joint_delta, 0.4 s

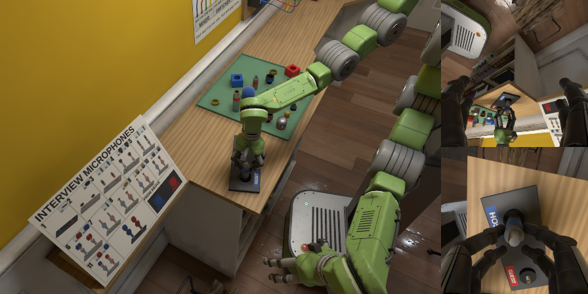R joints -42 23 29 32 149 101 -163, 471 152 73, 0 0 -100, 99 -11 0, 23, tips 18 -19 146, 18 20 147, -18 18 146, -18 -19 146. L joints 69 -7 58 50 134 162 -101, 304 503 181, 26 -43 -87, 85 52 0, 126, tips 18 74 147, 18 -74 147, -18 -74 147, -18 74 147. Torso joints 835. Base. Camera 435 830 946, 12 -64 -76, -98 -20 0

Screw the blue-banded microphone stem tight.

R500500500500500500500501t500499500i500501500m500494500r500506500 B500500500
